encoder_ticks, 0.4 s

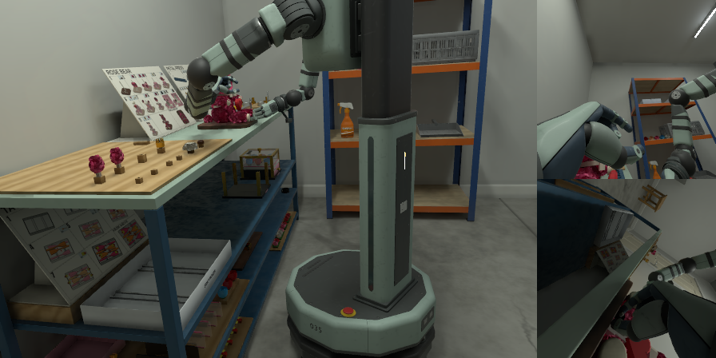R joints 89 15 7 84 -68 6 -163, 527 -41 806, 83 46 -31, -49 87 0, 3, tips 13 29 104, 13 52 105, 5 37 60, -8 34 53. L joints 56 40 88 72 -39 -61 -55, 488 65 947, -32 -93 -21, -49 35 -80, 13, tips 12 -21 104, 13 -58 105, 5 -36 62, -8 -34 55. Torso joints 712. Base. Camera -673 1115 1026, 67 -69 -28, -73 -68 -7
3057,2216,2128,3002,1269,2111,197,3,13,29,104,13,52,105,5,37,60,-8,34,53,2689,2507,3054,2869,1603,1350,1424,13,12,-21,104,13,-58,105,5,-36,62,-8,-34,55,712,0,0,2048

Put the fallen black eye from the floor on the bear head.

3061,2217,2125,3011,1267,2113,192,1,13,35,103,14,46,103,5,37,56,-8,34,50,2690,2508,3053,2870,1603,1351,1424,13,12,-21,104,12,-57,105,5,-36,62,-8,-34,55,712,0,0,2048
